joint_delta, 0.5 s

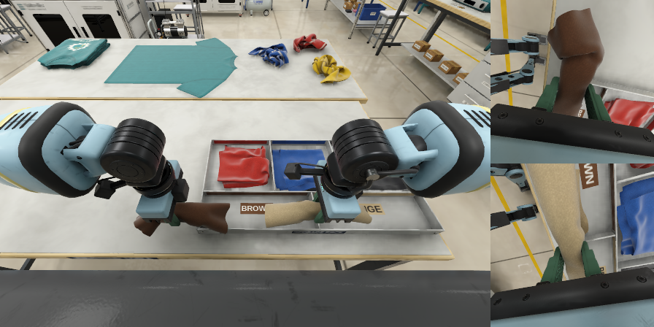R joints 110 46 -96 133 -96 85 -3, 346 -168 945, 0 0 -100, 100 0 0, 28. L joints 106 44 -92 132 84 -88 -2, 346 158 945, 0 0 -100, 100 0 0, 42. Torso joints 453. Base. Head 0 52. Camera 162 0 1361, 61 0 -79, 0 -100 0

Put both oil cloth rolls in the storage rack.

R501501501501502501500490 L501499501501502499502490 B498477500 E500500
